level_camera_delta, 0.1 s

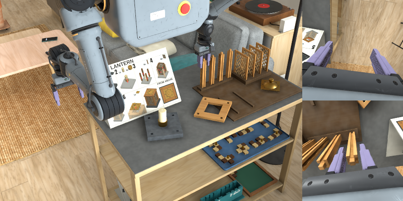R 229 978 1668, 0 100 0, -87 0 -49, 36. L -389 856 1230, 0 100 0, -88 0 -48, 94. Base. Camera 1966, -3 59 81, 100 5 0

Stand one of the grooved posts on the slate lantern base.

R500511500500500500500 L500500500 B500500500
